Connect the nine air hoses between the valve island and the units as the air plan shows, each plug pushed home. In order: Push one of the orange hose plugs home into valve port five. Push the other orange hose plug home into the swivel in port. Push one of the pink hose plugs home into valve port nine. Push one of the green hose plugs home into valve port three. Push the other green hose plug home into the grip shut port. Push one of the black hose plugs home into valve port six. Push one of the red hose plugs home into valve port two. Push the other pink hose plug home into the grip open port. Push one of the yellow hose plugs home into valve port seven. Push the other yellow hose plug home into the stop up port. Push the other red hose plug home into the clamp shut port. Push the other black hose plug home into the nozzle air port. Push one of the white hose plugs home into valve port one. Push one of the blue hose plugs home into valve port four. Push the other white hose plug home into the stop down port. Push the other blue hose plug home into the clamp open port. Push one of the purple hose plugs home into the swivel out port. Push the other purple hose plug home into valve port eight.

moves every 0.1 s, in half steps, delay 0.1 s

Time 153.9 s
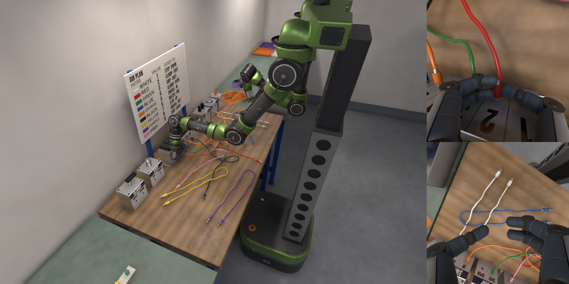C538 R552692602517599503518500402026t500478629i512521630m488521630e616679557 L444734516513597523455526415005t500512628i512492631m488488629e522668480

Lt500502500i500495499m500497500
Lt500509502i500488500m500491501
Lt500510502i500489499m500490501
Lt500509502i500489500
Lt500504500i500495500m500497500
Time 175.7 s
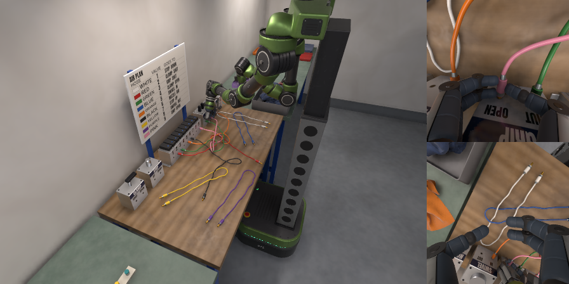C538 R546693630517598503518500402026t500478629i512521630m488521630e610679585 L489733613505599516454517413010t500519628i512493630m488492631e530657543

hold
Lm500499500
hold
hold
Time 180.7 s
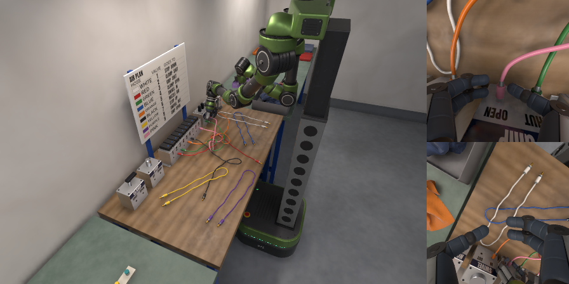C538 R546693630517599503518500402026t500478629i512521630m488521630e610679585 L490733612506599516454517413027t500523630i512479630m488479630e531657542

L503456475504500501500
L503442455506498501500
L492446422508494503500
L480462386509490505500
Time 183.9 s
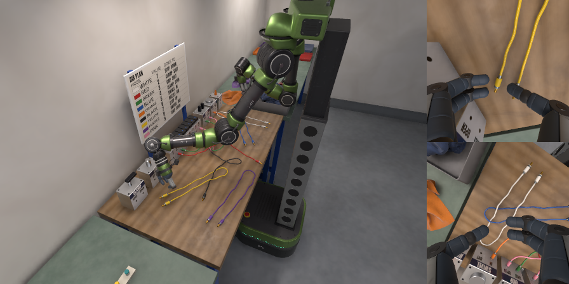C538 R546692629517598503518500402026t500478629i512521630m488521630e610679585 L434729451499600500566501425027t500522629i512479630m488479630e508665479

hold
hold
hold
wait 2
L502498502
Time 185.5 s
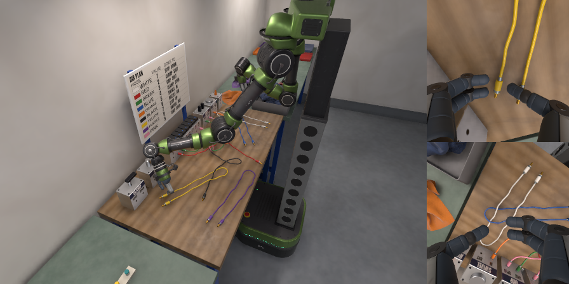C538 R546692629517598503518500402026t500478629i512521630m488521630e610679585 L432736450502600499559498419027t500522629i512479630m488479630e504663478

L491536489498512500500
L498522496
hold
L504506501
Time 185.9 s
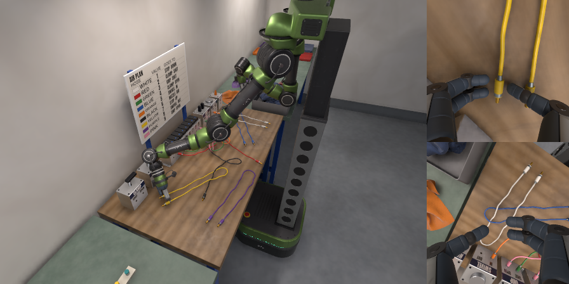C538 R546692629517598503518500402026t500478629i512521630m488521630e610679585 L429743447502600497551496414026t500522629i512479630m488479630e499659477

Lt500500501
hold
Li500500501
Lt500496501i500504501m500504501
L504504500
Lt500496500i500505500m500505500
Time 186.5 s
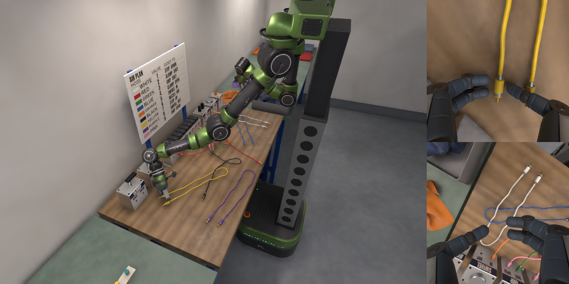C538 R546692629517599503518500402026t500478629i512521630m488521630e610679585 L429743447502600497551496414024t500521629i512480630m488481631e499659477

Lt500495500i500505500m500505500
Lt500495500i500505500m500505500
Li500505500m500505500
Lt500496501i500505500m500505500
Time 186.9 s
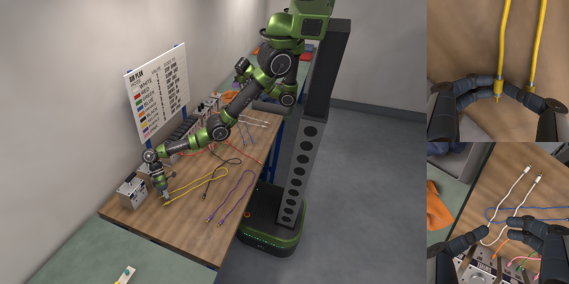C538 R546692629517598503518500402026t500478629i512521630m488521630e610679585 L429743447502600497551496414012t500515629i512486630m488486630e499659477

Lt500500501i500500501m500501500
L504496501t500495497i500503498m500503498
L504482501t500490493i500507495m500507495
L504452501t500486491i500510494m500510494
L502414502498500500500t500488492
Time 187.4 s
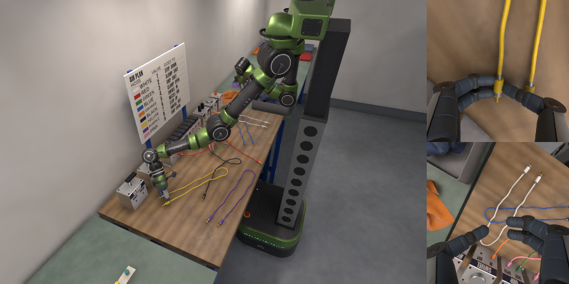C538 R546692629517598503518500402026t500478629i512521630m488521630e610679585 L429743447502600497551496414009t500514628i512487630m488488630e500660477

L508394513496502500500t500488493i500511495m500510495
L517396536498508498500m500511495
L531420571500516498500
L545450605501526496500
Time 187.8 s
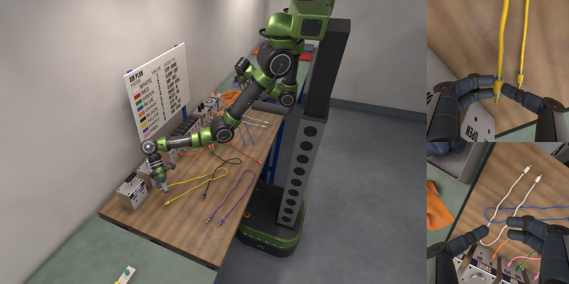C538 R546692629517598503518500402026t500478629i512521630m488521630e610679585 L429729448502600496550495413008t500512627i512488630m488488630e505663479

L555476634501534496500
L561490652502538498500
L564496657502540500500
L566498657502542500500
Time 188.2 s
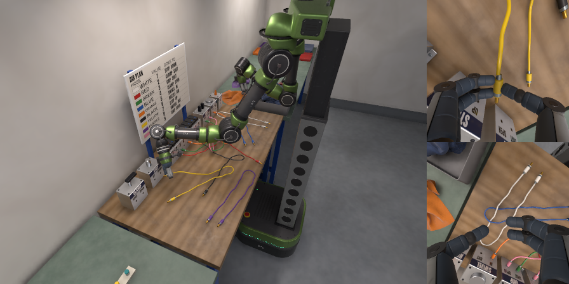C538 R546692629517598503518500402026t500478629i512521630m488521630e610679585 L436722467502600496535495406008t500512627i512488630m488488630e515670487

L566498657502544500500
L565498655502546502500
L565498655502546502500
L567498653502546502500
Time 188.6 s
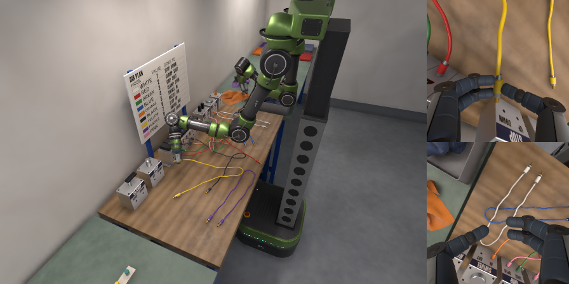C538 R546692629517598503518500402026t500478629i512521630m488521630e610679585 L446722492501600495512495401007t500512627i512488630m488488630e528675494

L567496653502546502500
L567496653502546502500
L565498655502544502500t500489494i500511493m500511494
L563498655502544502500
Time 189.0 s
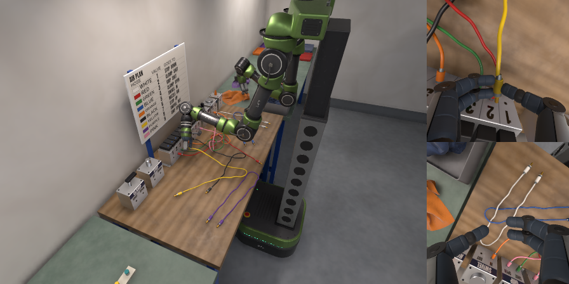C538 R546692629517598503518500402026t500478629i512521630m488521630e610679585 L456722517499600496486496401007t500512627i512488630m488488630e536677498

L561504656502540500500
L561510654504538498500
L551524639502532498500
L540540612501526496500
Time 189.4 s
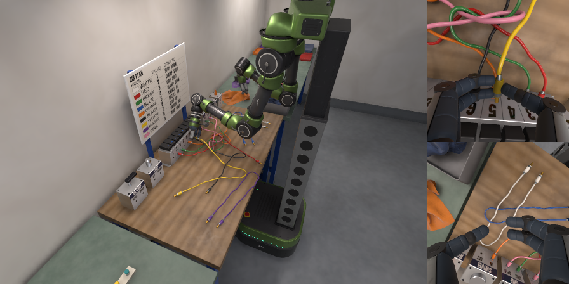C538 R546692629517598503518500402026t500478629i512521630m488521630e610679585 L466722541497600496464496407008t500513627i512488630m488488630e539676503

L522548578
L507548543500508498500
L500536520
hold
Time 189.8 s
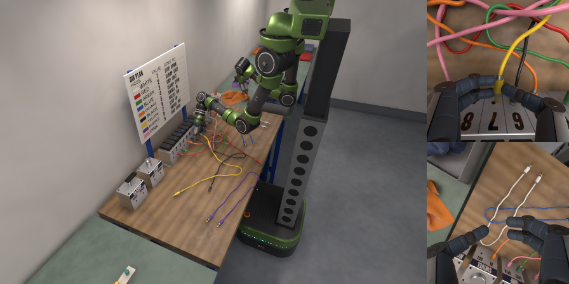C538 R546692630517599503518500402026t500478629i512521630m488521630e610679585 L471729557498600496454496411008t500513627i512488630m488488630e537675510

L500508500
L500500498502500500500
hold
hold
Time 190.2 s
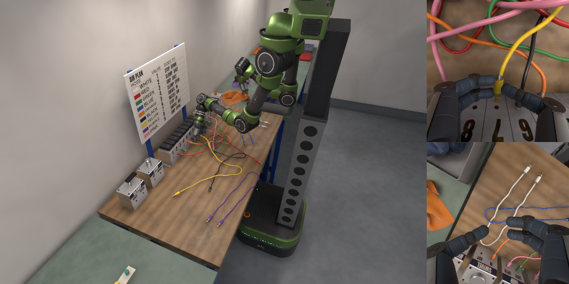C538 R546692630517599503518500402026t500478629i512521630m488521630e610679585 L471732558498600496453496412008t500513627i512488630m488488630e537674510

hold
hold
hold
L500500498
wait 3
L490500503500498502500
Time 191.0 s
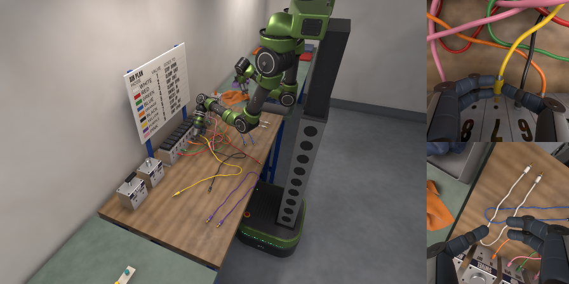C538 R546692630517599503518500402026t500478629i512521630m488521630e610679585 L470732557499600497453497412008t500513627i512488630m488488630e537674510

L479504509t500490495m500511493
L475506511500496502500
L479506509500498500500
L483504508
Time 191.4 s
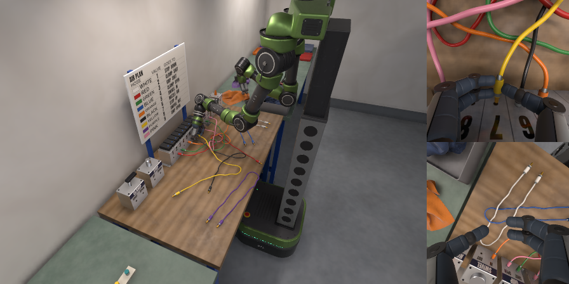C538 R546692630517599503518500402026t500478629i512521630m488521630e610679585 L467733559498600497454496411008t500513628i512489630m488488630e535674512

L485500506
L485498506
L483498506
hold
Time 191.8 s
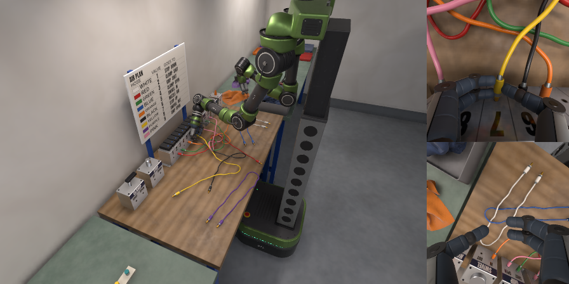C538 R546692630517599503518500402026t500478629i512521630m488521630e610679585 L465733560498600497454496411008t500513628i512489629m488488630e532672514

hold
hold
hold
L500498498t500494497i500505498m500506497
L505498495t500499500i500501500m500501500
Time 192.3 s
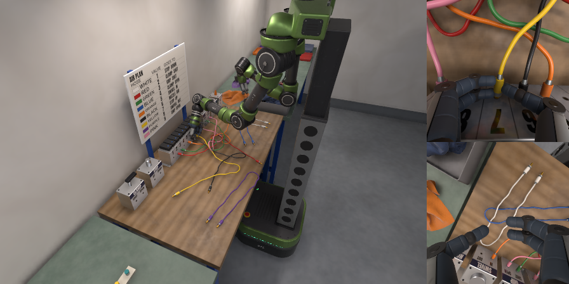C538 R546692630517599503518500402026t500478629i512521630m488521630e610679585 L464733560498600497454496411008t500513628i512489629m488488630e531672515

L513500492t500502500i500499500m500499500
L521502489t500503500i500497500m500498500
L521502489m500498499
hold
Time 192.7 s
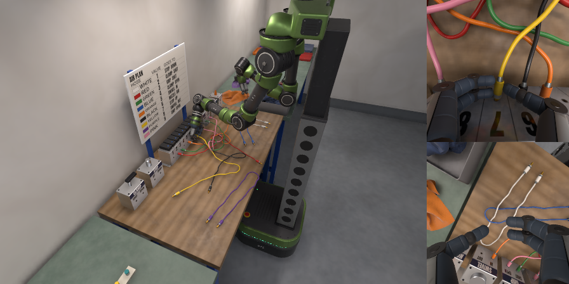C538 R546693630517598503518500402026t500478629i512521630m488521630e610679585 L466734560498600497454496411012t500516629i512487630m488486630e533672514

hold
hold
hold
hold
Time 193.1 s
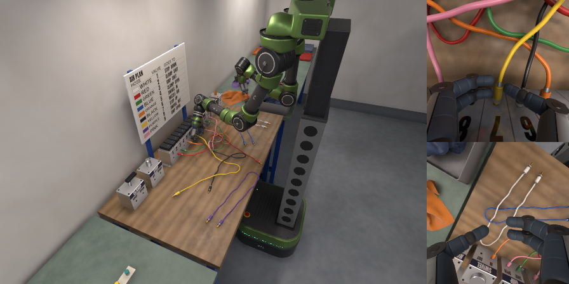C538 R546692630517599503518500402026t500478629i512521630m488521630e610679585 L467734559498600497454496411014t500517629i512486630m488485630e534673513

Lt500501501i500504501m500504501
L502498498
Li500504501m500504501
Li500505500m500499500
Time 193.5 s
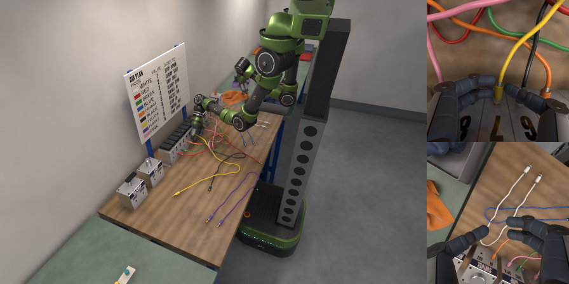C538 R546692630517599503518500402026t500478629i512521630m488521630e610679585 L467734559498600497454496411013t500517629i512488631m488488631e534673513

Li500505500m500499500
Li500505500
Lt500497499i500502499m500503499
L500498500t500491495i500505496m500508497
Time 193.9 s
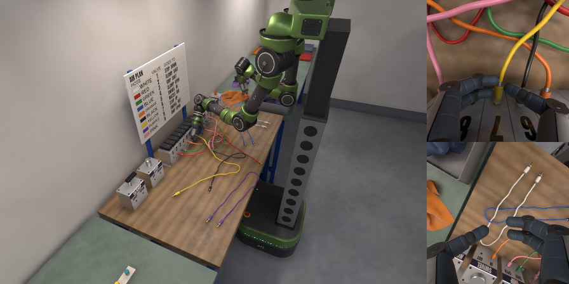C538 R546692630517599503518500402026t500478629i512521630m488521630e610679585 L467734559498600497454496411011t500518630i512493631m488487631e534673513

L496498502t500486491i500509493m500512494
L489496505t500485491i500510494m500512494
L479496509t500487492
L469494514
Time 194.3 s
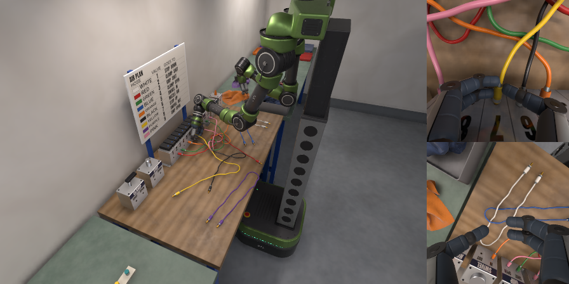C538 R546692629517599503518500402026t500478629i512521630m488521630e610679585 L467734559499600496454496411005t500513627i512495629m488488630e534673513

L467494514m500513493
Li500509494
L485494506
L496496500
